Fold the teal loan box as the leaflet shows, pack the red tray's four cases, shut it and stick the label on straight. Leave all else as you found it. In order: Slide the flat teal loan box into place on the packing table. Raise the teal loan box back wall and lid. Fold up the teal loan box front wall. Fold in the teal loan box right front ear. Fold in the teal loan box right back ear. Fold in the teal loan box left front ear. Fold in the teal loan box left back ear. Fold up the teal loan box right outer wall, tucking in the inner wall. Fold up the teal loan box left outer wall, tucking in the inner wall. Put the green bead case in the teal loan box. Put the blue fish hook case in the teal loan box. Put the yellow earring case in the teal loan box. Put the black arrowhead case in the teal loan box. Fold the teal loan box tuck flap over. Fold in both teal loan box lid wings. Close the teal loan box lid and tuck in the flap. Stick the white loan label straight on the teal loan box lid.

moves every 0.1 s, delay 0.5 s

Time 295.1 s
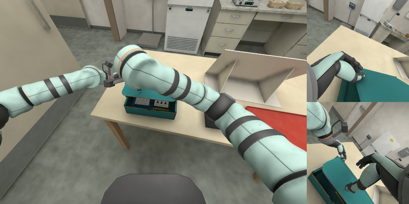C554 R488580331500599514499486599060t513503605i518576605m503576605e553576299 L477604360590544494512464408009t513471604i518450605m503450605e392564285 E500545

R492517506e499498501
R499514499
R501515497 L502504512505502500500
R501519498 L503509531511505500500
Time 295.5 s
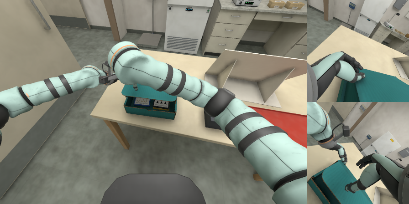C554 R481581337501599514500486599060t512503605i518576605m503576605e549567301 L477604360590544494512464408009t513471604i518450605m503450605e392564285 E500545

R501522502 L503518539514507500500
R502521506 L502526539517508499500
R503517508 L500535531518508499500
R504512507 L498542520517507499500
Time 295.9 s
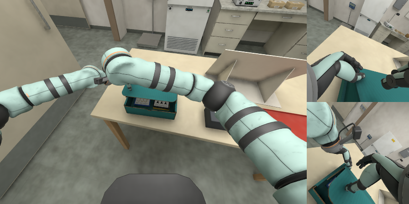C554 R478588340501599514500486599060t513503605i518576605m503576605e549568301 L477605361590544494511465407009t513472604i518450605m503450605e394566286 E500545

R503508506t500503500 L498534505512505499500
R502507506t499505500 L500521491t493504501
R501506505t499507500 L501515490t483508503
Rt498508500 Lt478515505
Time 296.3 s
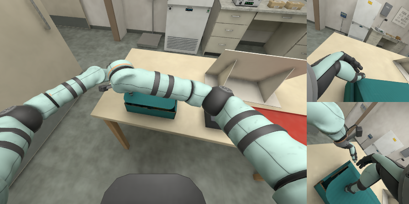C554 R478597341501599514500486599063t513500604i518576605m503576605e551572300 L478614377589544493499486401009t513472604i518450605m503450605e413585290 E500545

Rt499508501 Lt475519506
R502499503t499508501 Lt472521505
Rt499509501 Lt469524505
R501495498502503500500t498510501 Lt466526504
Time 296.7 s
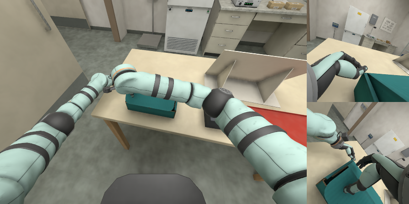C553 R478601345500599514500486599065t514498604i518576605m503576605e551573301 L476622381590543493493500400000t531459599i518450605m503450605e421590291 E500545

R501489493503506500500t498512501 Lt463527503
R501482493503505500500 Lt461528501
R501477497t498510500 Lt460529500
R499478496502501500500t498507500e497490503 Lt460530499
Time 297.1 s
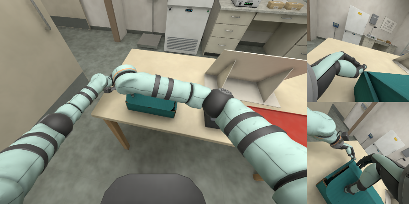C554 R478601345500599514500486599065t514498604i518576605m503576605e551573301 L476622381590543493493499400000t531460600i518450605m503450605e421590291 E500545

R498483491t500504500e497487503 Lt477519495
R499487489t501501500e499489502 L500496497502500500500t493508497
Rt501498500 Lt501500500
Rt501497500 Lt517487504
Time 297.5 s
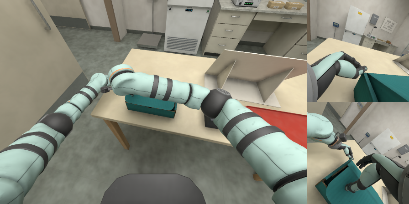C554 R478596343501599517506483598058t512505605i518576605m503576605e549572301 L476622381590543493493499400004t524466603i518450605m503450605e420591290 E500545

Rt501495500 Lt522482504
Rt501494500 Lt520482502
Rt501494500 Lt511489500
Rt501495499 Lt504496500
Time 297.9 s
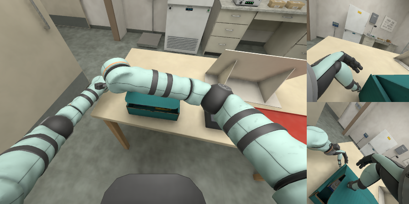C554 R478590339501598518507482598054t512509605i518576605m503576605e548568301 L476626379590544493492500400029t488491601i518450605m503450605e420592288 E500545

R501499497500499500500t500496499 L501498500t501504500i500495500m500496500
R501500496499497500500 L502497506500501500500
R502500494498496500500t500500501 L504496509500502500500t500503500i500497500
R504499493t500501500 L507497508t500506500i500494500m500494500
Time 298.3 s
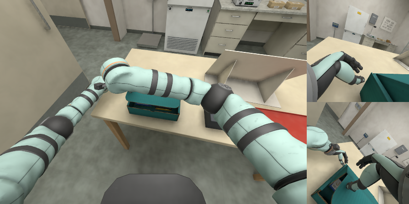C554 R478590339501598518507482598058t512505605i518576605m503576605e548568301 L476626379590544493492500400011t510473605i518450605m503450605e421592288 E500545

R505499492t500501500 L509497506t500503500i500497500m500497500
R504499491 L511497502t500508500i500493500m500493500
R503499492 L512498499t500502500i500498500m500498500
R502500493 L511498497t500507500i500494500m500494500
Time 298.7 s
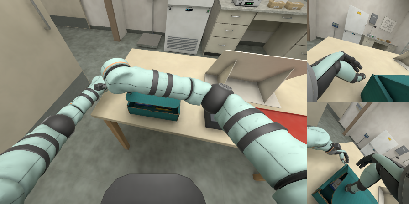C554 R478590338501599517504483599062t513501604i518576605m503576605e550569301 L477625381590543492491500400016t512475605i518446605m503446605e426589292 E500545

R502500495 L508497495t500510500i500490500m500490500
R501501497 L505497494
L502498494
hold
